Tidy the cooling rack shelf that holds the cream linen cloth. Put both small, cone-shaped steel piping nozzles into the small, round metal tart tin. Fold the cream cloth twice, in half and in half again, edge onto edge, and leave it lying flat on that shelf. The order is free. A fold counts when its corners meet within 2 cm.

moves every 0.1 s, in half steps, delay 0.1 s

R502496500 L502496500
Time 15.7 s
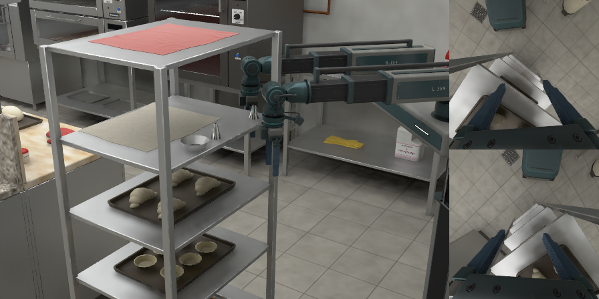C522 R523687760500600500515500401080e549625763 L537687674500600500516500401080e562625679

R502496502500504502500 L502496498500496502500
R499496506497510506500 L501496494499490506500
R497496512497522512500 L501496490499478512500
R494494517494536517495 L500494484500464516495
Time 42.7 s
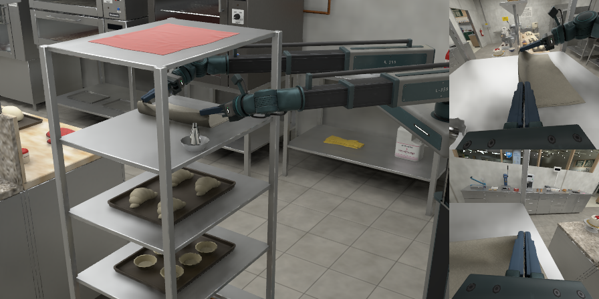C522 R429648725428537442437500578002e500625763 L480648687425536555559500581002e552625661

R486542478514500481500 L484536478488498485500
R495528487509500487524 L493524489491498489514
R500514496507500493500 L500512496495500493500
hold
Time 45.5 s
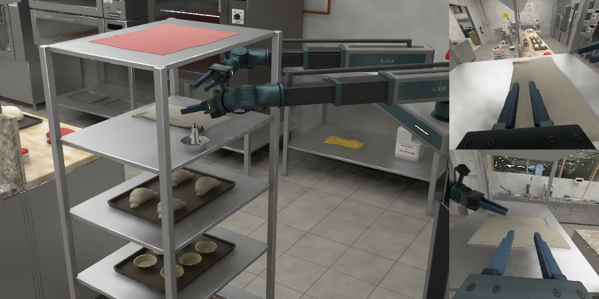C522 R480640746442525422420500560042e542625792 L467646700424534555559500581021e540625671

R517496506 L497496506
hold
hold
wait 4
R487496493
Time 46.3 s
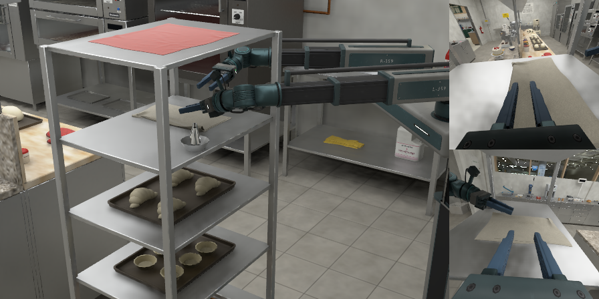C522 R482640747443525422419500559042e543625793 L467646701424534555559500581024e540625672

R467496485 L502496500
R444498476
R429500468502500500500
R419504463502500498500
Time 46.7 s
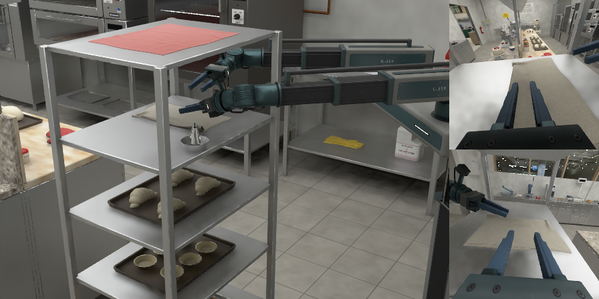C522 R471641742443525422419500559042e532625789 L467646701424534555559500581024e539625672

R414506461504500498500
R412508457504500496500
R412510457504500496500
R414512457506500497500
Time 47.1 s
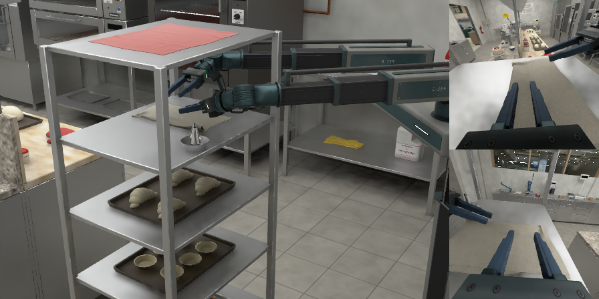C522 R451643733444529422419500558042e512625780 L467646701424534555559500581024e539625672

R416516457509500495500
R422520456509500493500
R432524457511502491500
R449530467515502492500
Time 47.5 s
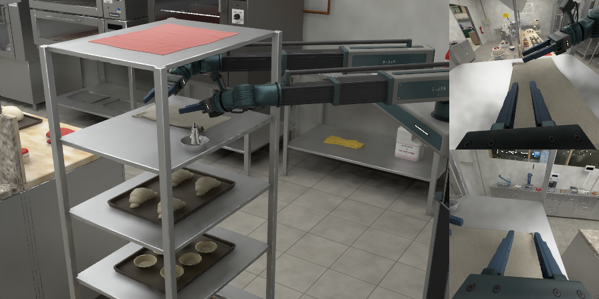C522 R434649723446537425419501559042e493625771 L467646701424534555559500581024e540625672

R468532475515500490500
R485530486515500490500
R494524495513500491505
R500510500
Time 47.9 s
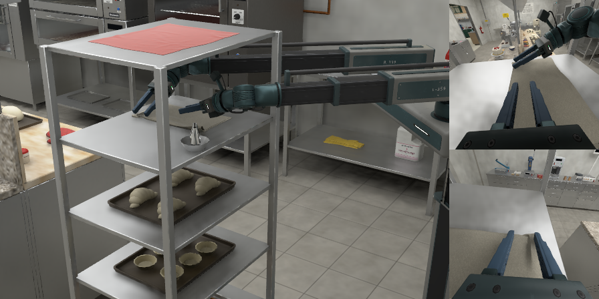C522 R429656720449549429419500559042e486625765 L467646701424534555559500581024e540625672

R500500504502500498511
R495500506
R493500505500500500504
hold
